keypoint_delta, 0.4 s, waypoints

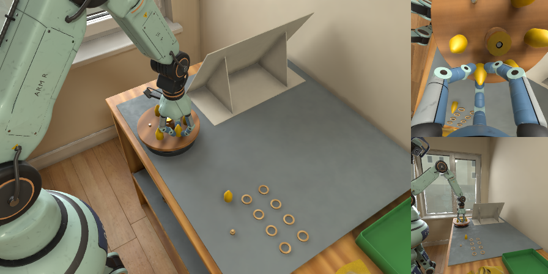R -91 756 672, 0 100 0, 84 0 54, 17, tips 0 -15 145, 15 9 145, -15 9 146. Base. Camera 844, -1 76 65, 100 1 0

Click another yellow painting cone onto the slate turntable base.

R500505500513500509487500493t500523487i471485480m529483479 B500500500
